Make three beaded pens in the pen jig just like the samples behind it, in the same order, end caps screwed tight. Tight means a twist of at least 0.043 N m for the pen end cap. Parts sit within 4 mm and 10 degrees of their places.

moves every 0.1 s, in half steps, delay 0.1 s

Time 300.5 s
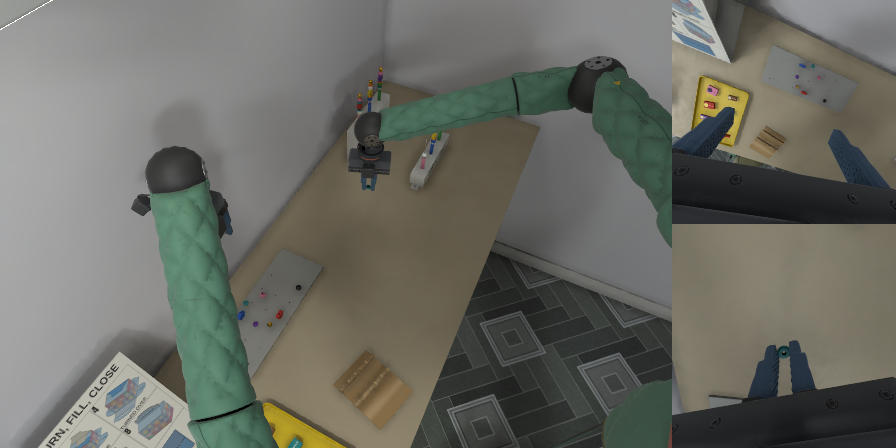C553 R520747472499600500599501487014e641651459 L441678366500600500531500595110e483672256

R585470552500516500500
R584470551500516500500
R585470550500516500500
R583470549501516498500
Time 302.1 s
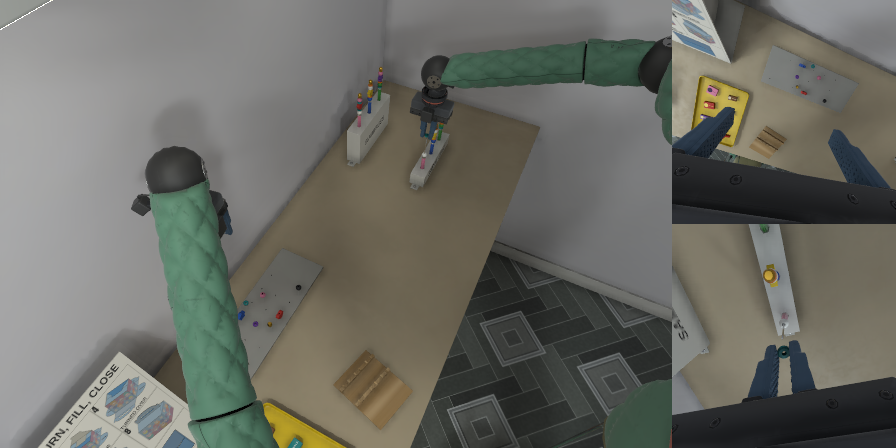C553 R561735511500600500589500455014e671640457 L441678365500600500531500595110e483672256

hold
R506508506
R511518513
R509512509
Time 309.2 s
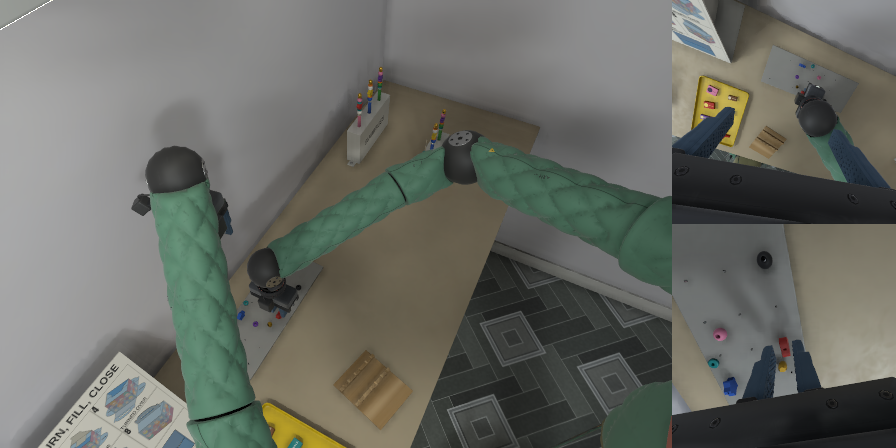C553 R458772384500600501590501456021e571678431 L441678366500600500531500595110e483672256

R500504496
R499514493
R501518494
R502516496
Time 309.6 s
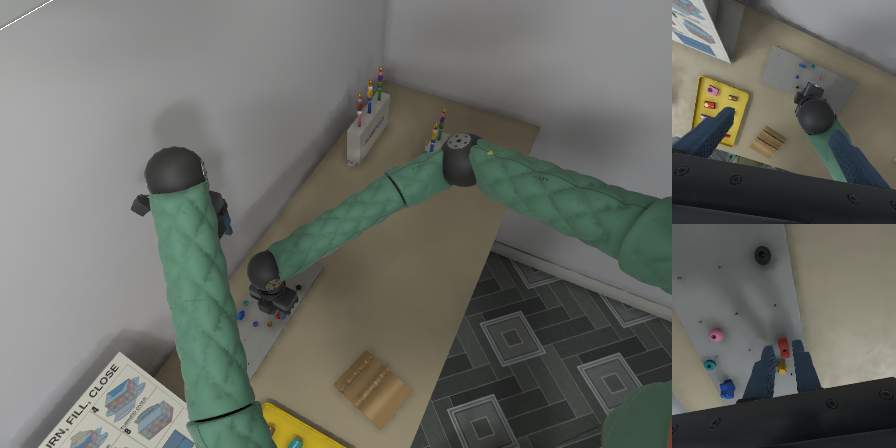C553 R458774383500600501590500456021e570679430 L440678365500600500531500595110e483672256

R501508498
R501502498e484504487
hold
hold
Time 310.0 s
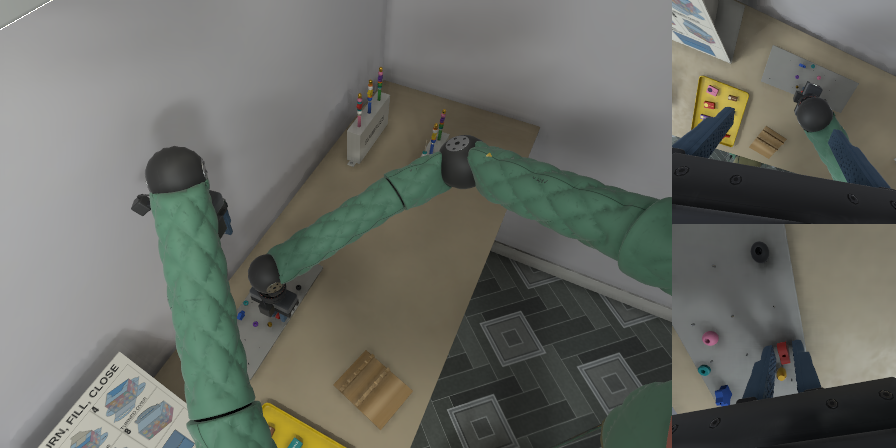C553 R458777383500600501590501456021e569680429 L441678366500600500531500595110e483672256

hold
R503496499500500500487
hold
hold
hold
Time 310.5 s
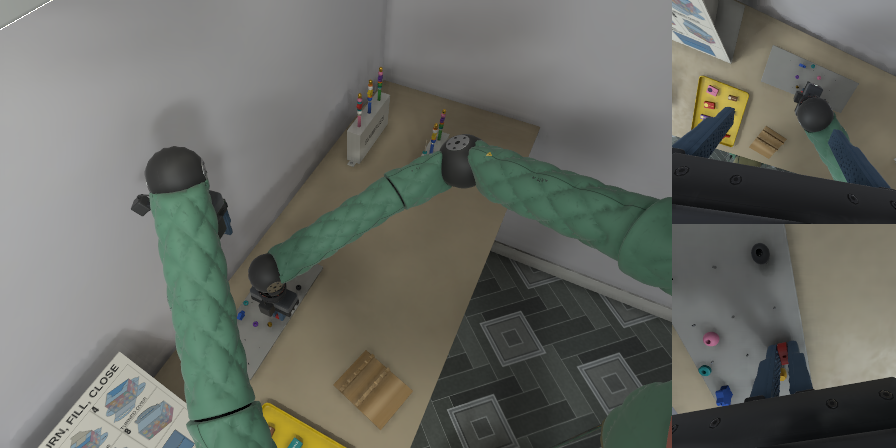C553 R458777383500600500590501456009e570680429 L440678365500600500531500595110e483672256

R502484496
R502464496
R501452498
R502454496
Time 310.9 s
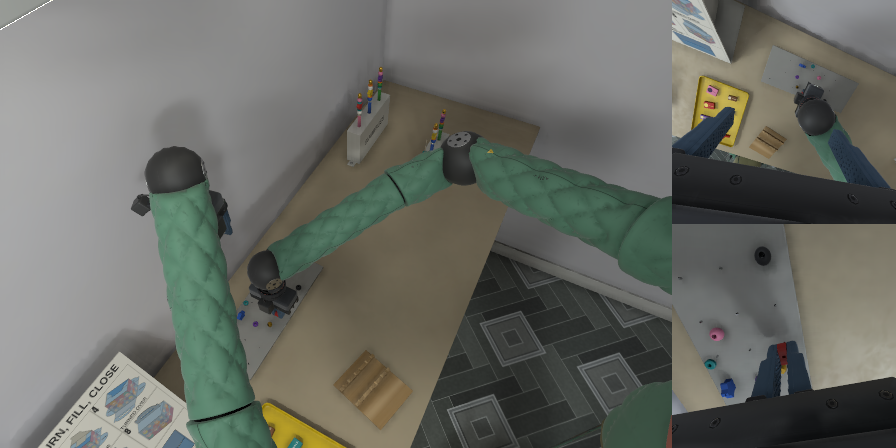C553 R458772383499600500590501456009e570678430 L440678366500600500531500595110e483672256

R502466496
hold
R501494498
R501496498
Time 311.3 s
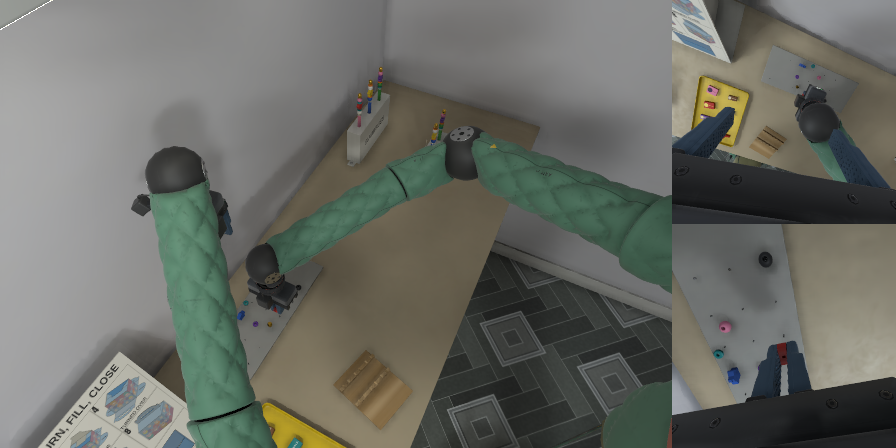C553 R458767383499600500590501456009e571676432 L441678365500600500531500595110e483672256

hold
hold
R516492513
R535486532
R553480553e543488530
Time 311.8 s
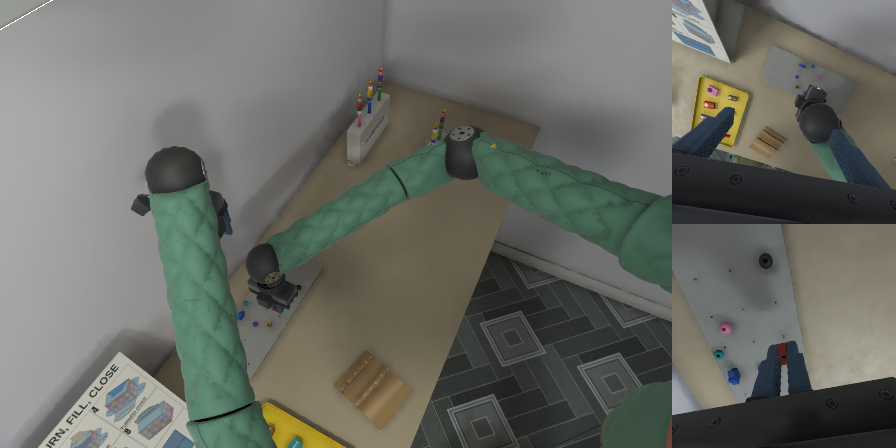C553 R459766384500600500590501456009e572675433 L440678365500600500531500595110e483672256

R565474566e555478538
R567472570
R570474573
R569476571
